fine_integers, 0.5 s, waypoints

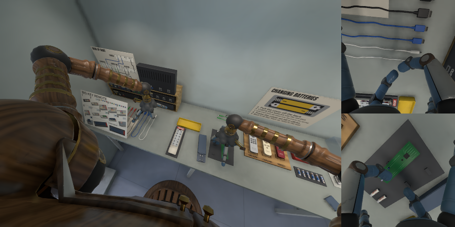R 549 -213 51, 1 -13 -99, -7 99 -13, 44, tips 0 -32 162, 146 0 158, 0 32 163, -145 0 159. L 594 382 78, -1 0 -100, 64 77 -1, 7, tips 0 13 163, 146 0 158, 0 -13 163, -146 0 158. Base. Head 20 52. Camera 108 27 838, 58 21 -79, 34 -94 0
54897,-21327,5088,-1171,31320,-2015,4406,0,-3188,16235,14593,32,15751,18,3178,16298,-14482,8,15871,59414,38195,7828,-10736,-29457,64,677,0,1292,16274,14572,-2,15754,-28,-1345,16295,-14578,-1,15777,0,0,0,3492,9002

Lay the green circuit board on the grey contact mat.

55266,-24058,3067,-1140,31319,-2085,4418,0,-3134,16215,14641,34,15765,18,3122,16322,-14666,7,15758,59438,38243,7821,-10704,-29543,118,690,0,1267,16366,14562,-2,15769,-29,-1358,16292,-14493,-1,15839,18,28,0,3474,9002
